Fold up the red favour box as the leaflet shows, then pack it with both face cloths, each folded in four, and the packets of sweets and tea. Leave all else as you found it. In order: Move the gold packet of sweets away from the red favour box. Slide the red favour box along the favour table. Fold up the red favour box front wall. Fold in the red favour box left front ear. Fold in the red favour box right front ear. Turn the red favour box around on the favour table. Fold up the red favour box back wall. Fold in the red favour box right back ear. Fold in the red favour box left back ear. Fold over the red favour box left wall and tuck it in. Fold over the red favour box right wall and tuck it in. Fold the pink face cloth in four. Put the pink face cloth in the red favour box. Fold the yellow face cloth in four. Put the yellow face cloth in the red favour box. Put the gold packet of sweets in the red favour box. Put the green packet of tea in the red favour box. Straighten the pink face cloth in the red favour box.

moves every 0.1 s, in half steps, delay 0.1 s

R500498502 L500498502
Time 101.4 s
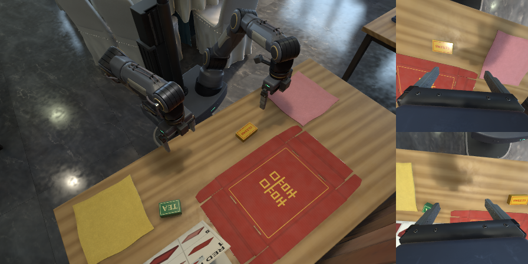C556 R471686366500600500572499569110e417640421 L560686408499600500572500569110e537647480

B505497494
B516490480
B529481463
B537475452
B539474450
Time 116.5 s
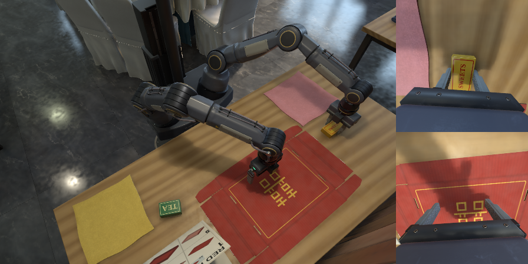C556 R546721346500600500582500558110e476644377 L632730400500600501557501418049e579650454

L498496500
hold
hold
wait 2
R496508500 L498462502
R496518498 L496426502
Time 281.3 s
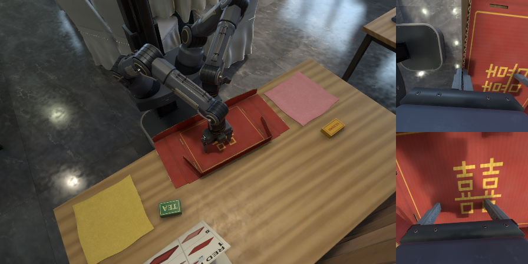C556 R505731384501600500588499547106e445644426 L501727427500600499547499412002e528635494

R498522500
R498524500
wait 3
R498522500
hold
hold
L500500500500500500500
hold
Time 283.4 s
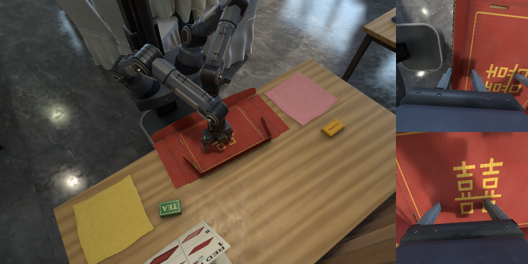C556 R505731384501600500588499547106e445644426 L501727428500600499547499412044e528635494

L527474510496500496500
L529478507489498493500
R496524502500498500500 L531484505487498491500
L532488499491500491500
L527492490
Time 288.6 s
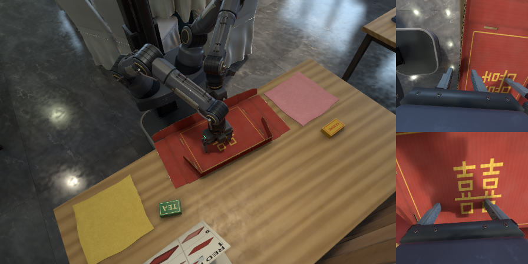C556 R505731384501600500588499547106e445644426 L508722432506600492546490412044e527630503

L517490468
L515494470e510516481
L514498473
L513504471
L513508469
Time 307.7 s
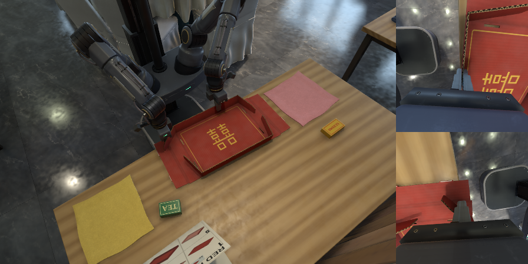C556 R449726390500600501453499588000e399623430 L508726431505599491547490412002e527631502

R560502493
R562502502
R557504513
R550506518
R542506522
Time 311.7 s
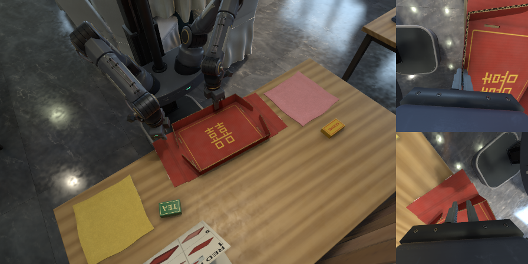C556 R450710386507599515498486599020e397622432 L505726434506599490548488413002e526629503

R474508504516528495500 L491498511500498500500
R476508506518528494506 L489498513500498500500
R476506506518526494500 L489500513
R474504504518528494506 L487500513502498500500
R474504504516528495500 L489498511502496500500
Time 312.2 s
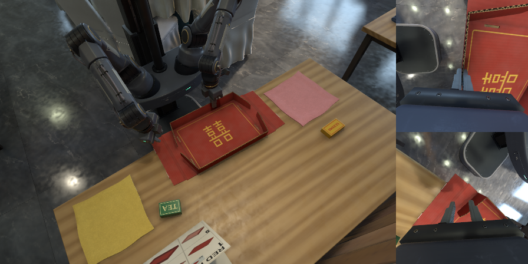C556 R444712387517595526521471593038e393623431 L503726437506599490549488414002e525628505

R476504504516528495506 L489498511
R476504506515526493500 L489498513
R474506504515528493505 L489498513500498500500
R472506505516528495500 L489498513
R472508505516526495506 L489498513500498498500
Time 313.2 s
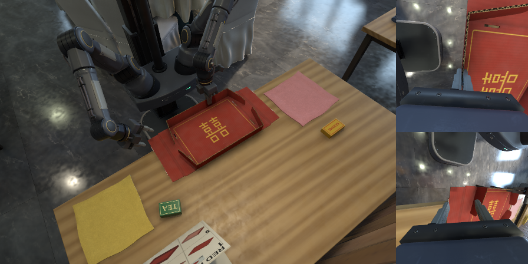C556 R430716388543582537555444562067e386624430 L497726442506599490553488416002e522625507

R476504502516526495500 L489500513500498500500
R482504502512522495500 L491500513500498500500
R486502503508516495500 L495500509
R492500503504508498500 L497500506
R498500502502502500506
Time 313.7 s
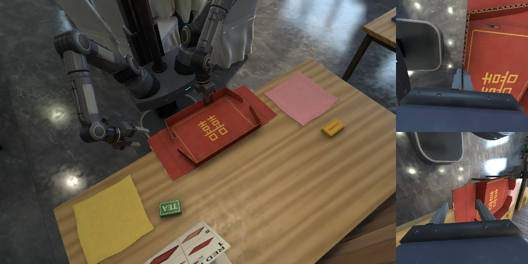C556 R425717389554576536563435544067e383625429 L495726444506599490554488417002e521624507

hold
R500498502
hold
R500498502500500500497
hold
hold
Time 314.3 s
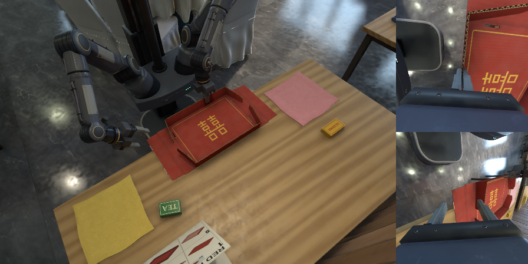C556 R425717388553576537563435543073e382625429 L495726444506599490554488417002e521624507

hold
hold
R500498504
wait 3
R502500502 L500500502500500500524
R504502504
hold
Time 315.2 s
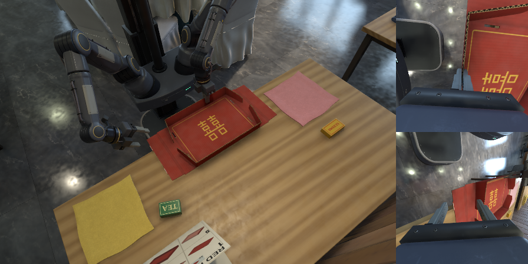C556 R425717389553576537563435543070e383625429 L495726444506599490554488417002e521624507

L500496502500500500525
L500482502
R500500502 L498462504500500500506
R500504504 L497442506
R503508506 L497432506500498500503e495488537
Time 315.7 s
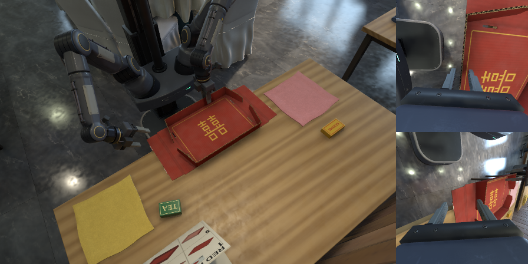C556 R426717389553576537563435543070e383625429 L495723444506599491555489417030e521623509

R505510508 L502446496500488502500
R507510507 L509468483502476504503
R507508505 L512488473504468504500
R507506505 L515494469504464504504
R507506507500502500500 L515496469502464504500
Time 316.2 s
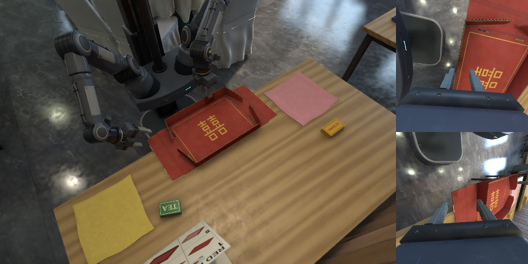C556 R427720390553576537563435543070e383626428 L496712442506600493566491426036e520622512

R507508509 L517496468502462504503
R507508507 L517496468502464504500
R505510506 L517496466502464504503
R505510508 L515498467503464506500
R507508509 L513500467503464506503
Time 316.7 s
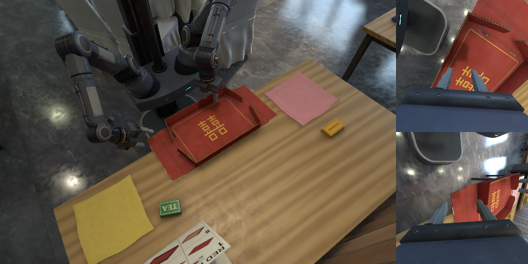C556 R429722391554576536563435543070e383626428 L500711433504600497587495451046e520625504

R509508509 L513500467502462504500
R509508507 L515498469502462504503
R507508505 L515502470500462504500
R507506507 L516506472500464502503
R505508508 L514510473500464500500
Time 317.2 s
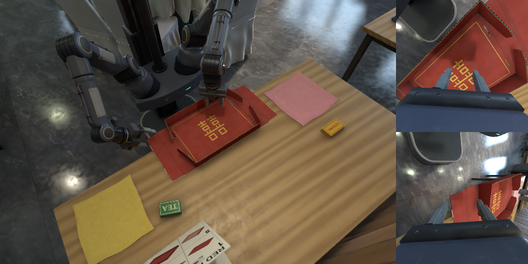C556 R431725393554576536563435543070e384626427 L503711424500600500598500482052e520628496

R505508508 L514510475500464500503
R505508508 L516512476500462500500
R507508507 L516512478500464500503
R507510505 L514512477498464500500
R505510506 L514512475498464500500
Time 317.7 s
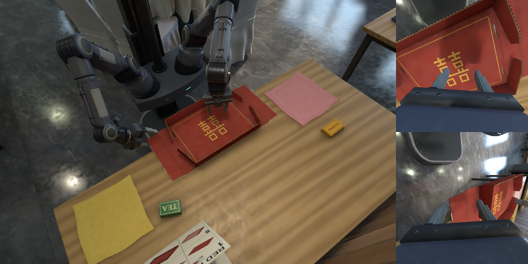C556 R432727394554576536563435543070e384627426 L507714417499600501599501515061e519631490

R505508506 L514514477500464500500
R507508507 L514516477500462500505
R507508507 L514518477500462500500
R505508508 L514520477498464498503
R505506506 L514530481498478498500
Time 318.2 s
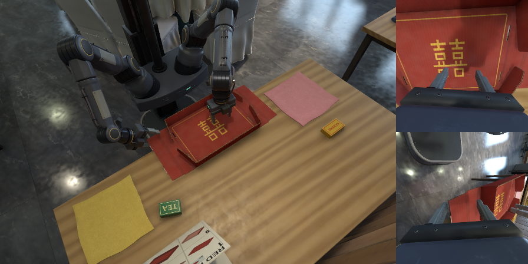C556 R434730395554576536563435542070e385628425 L510719410499600501589501546066e517635484

R505506508 L513540485500490500500
R505506506 L511538489500498500500
R505506506 L505532493e511520485
L502516498
L500504502500500500504
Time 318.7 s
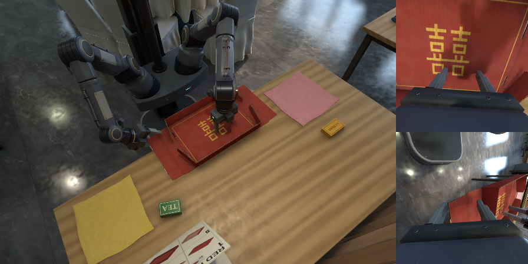C556 R435732396554576536563435543070e385628424 L513727406500600500583500555069e518640478

L500498502
hold
hold
L500498502498500500497
hold
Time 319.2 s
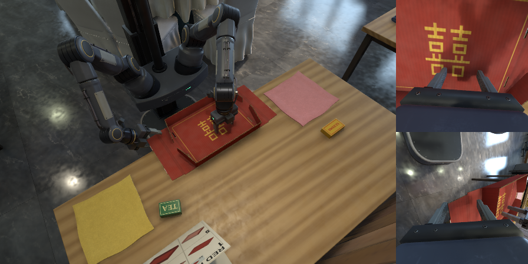C556 R435732396554576536563435543070e386628424 L513728406500600501583500555073e518640478

hold
hold
L500504502
L500510502
L500514502
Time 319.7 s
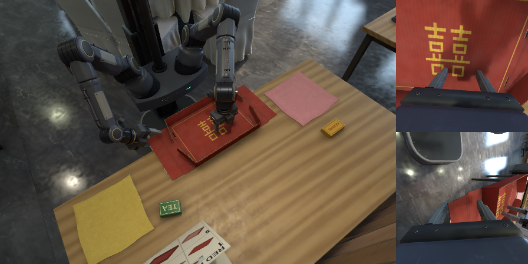C556 R435732396554576536563435543070e386628424 L513728406500600500583501555070e518640478

L500514502
L500514504
L500514504
L500516502
L500520502
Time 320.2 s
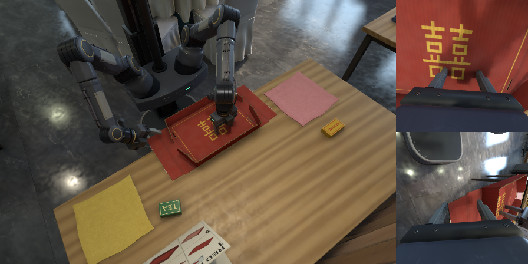C556 R435732396554576536563435543070e386628424 L513731406500600500583501555070e519641477

hold
L500522504
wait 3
R502496502500502500503
R504494504
R505490506498500500495
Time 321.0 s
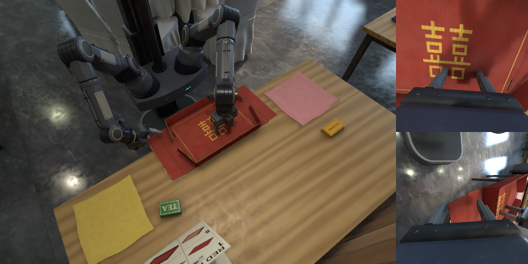C556 R435732396554576536563435542070e386628423 L513731406500600500583501555070e519641477

R505488506
R505488506
R505488506
R505486506
R505486506
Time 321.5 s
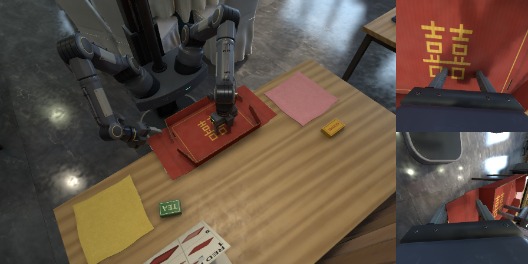C556 R436730397554577535564436543066e385627426 L513731406500600500583501555070e519641477

R502488504
R502488504502500500495
R504486504
R504484504
R504484504
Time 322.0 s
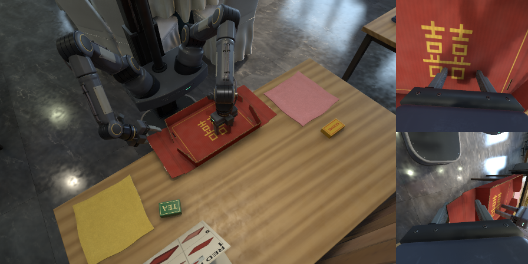C556 R436727398554576536564435542061e385626427 L513731406500600500583501555070e519641477

R504484504500500500495
R504484504
R504486504
R504486504
R504484504498500500495
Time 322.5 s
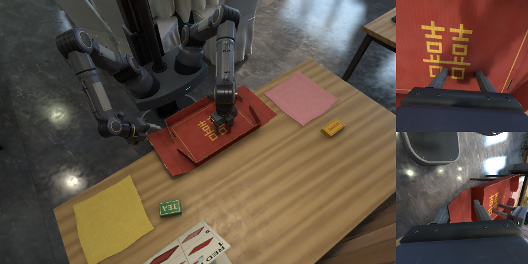C556 R437724398554576536564435542056e385624429 L513731406500600500583501555070e519641477

R504484504
R506488503
R506490503
R506488503500500500496
R506486503
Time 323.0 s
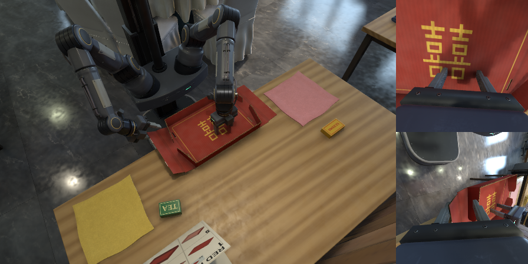C556 R438721399554577535564436543051e384623432 L513731406500600500583501555070e519641477

R504488504
hold
R502496502
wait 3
R502500502500500500495
R505504506498500502500
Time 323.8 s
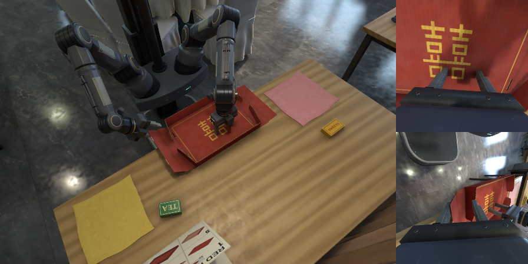C556 R438719399554577535564436542048e384622433 L513731406500600500583501555070e519641477

R507506507496500504493
R509508509496500504493
R509508509497500506493
R511508509497498506500
R511508509497500506500
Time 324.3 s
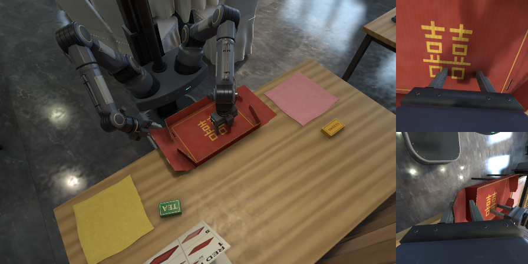C556 R440720400551579533566439544034e385622433 L513731406500600500583501555070e519641477

R509510507495500509493
R507512507493500511500
R507512505491500513500
R507514507491500513494
R509516509491498515500
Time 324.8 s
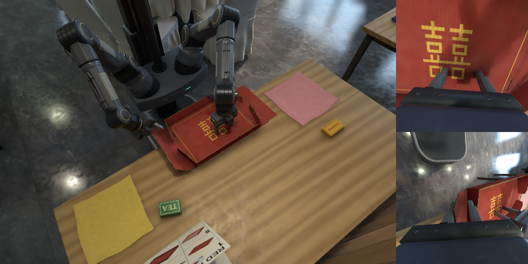C556 R441722400545585529571447547028e386621435 L513731406500600499583500555070e519641477

R509518509489498517500
R502498502502500498500
hold
hold
R502498502500500500503
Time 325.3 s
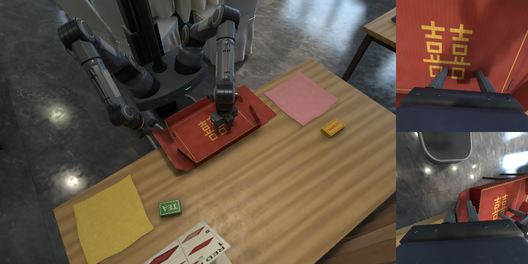C556 R440723400541587526573451548022e386620436 L513731406500600500583501555069e519641477

hold
hold
hold
R498500500497500506495
R498498498491500513500
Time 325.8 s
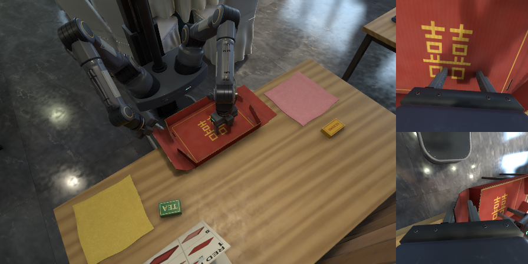C556 R441723400541587526573451548025e386620436 L513731405500600499583501555069e519641477

R496498498487500517493
R494496499484500522504
R494498501484500526500
R494498501482500526494
R496498500484500526500
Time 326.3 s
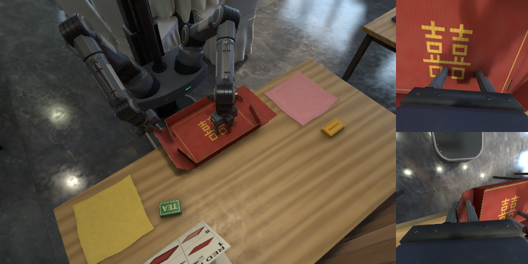C556 R439723399527595517579468552020e388618439 L513731405500600499583501555069e519641477

R500498500484500526500
R504498502484500526500
R506498503484500524494
R507498505486500521500
R505496506486500521500
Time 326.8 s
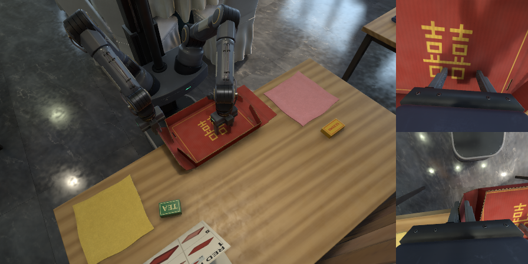C556 R439722399506600503583493555011e392617442 L513731405500600499583501555069e519641477

R505498506484500524500
R505500506484500524500
R505500506484500526500
R505500506484500526500
R505500506482500526500
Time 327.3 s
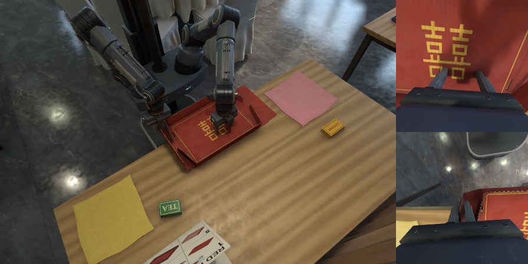C556 R440721400486599490582517554010e399616443 L513731405500600499583501555069e519641477

R505500506482500526500
R498500500507500491500
hold
hold
hold
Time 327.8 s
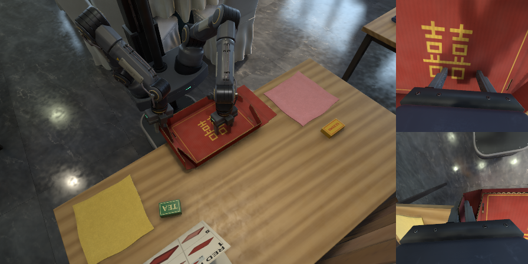C556 R440721400482598487582522553011e401616443 L513731405500600499583500555069e519641477

hold
hold
R502498502496500504500
R504498504493500511500
R504498504489500517500
R505498506486500519500
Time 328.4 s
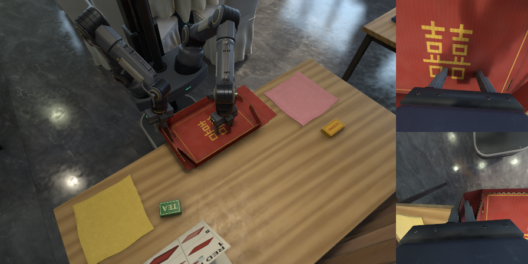C556 R440721400479597485581526553010e402616443 L513731405500600499583501555069e519641477

R505498506486500521500
R505498506486500521500
R505498506486500521500
R507498505486500521500
R504498504490500519500
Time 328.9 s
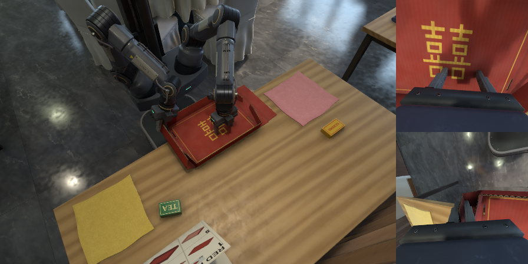C556 R441720401463589475575545549010e412617444 L513731405500600499583501555069e518641477

R504498504491500513500
R502498502495500507500
hold
hold
R498496500503500494503
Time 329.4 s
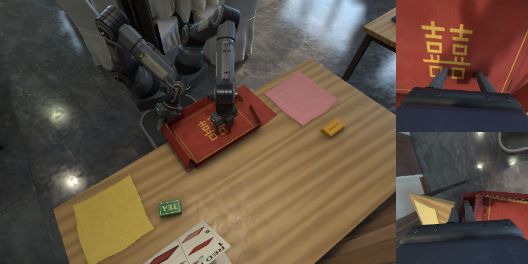C556 R442720401454584470570555546010e418618445 L513731405500600499583501555069e518641477

R494490499509500487508
R492486497514500479500
R490482497516500474512
R486476497518500474500 L500522504
R490478497520500472505
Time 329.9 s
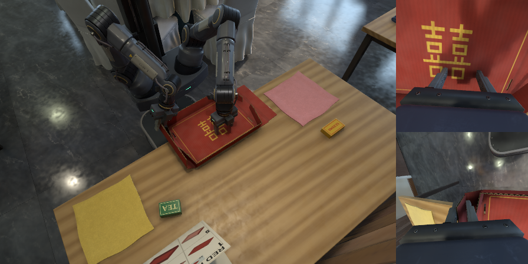C556 R441718401466591477576541550024e407616445 L513731405500600499583501555069e518641477

R491480489520500472500
R488478481520500472506
R486476477518500472500
R485474471518500472506
R486480459512500481500
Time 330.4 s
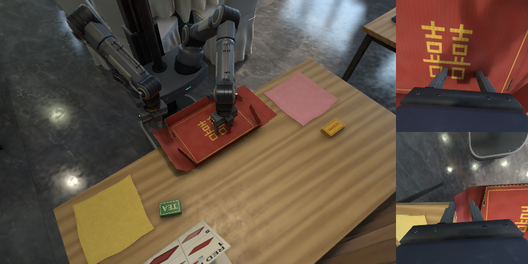C556 R438712397490599493583512555035e393615446 L513731405500600499583501555069e518641477

R489488443507500489506
R490494433
R489494427500500498503
R492494436500500500500
R496496452
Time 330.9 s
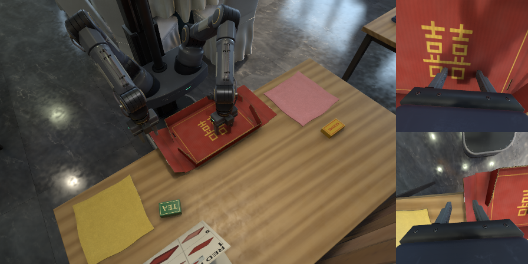C556 R435709382501600500583500556050e393617440 L513731405500600499583501555069e518641477

R500498474
hold
hold
hold
R501508488498500500504
R504520474
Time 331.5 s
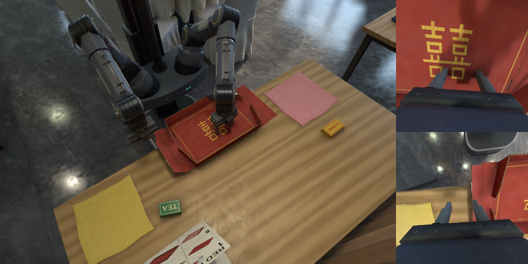C556 R434709376500600500583500556050e396619437 L513731405500600500583501555069e518641477

R505534465
R509542465
R510544475
R509544485
R512530501500500500500
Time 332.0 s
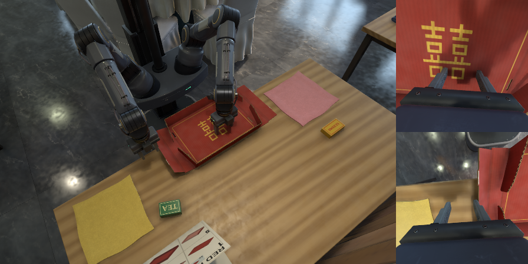C556 R435717368500600500583500555054e401623429 L513731405500600500583501555069e518641477

R519512510
R524492516
R528480518
R532472521
R534472521
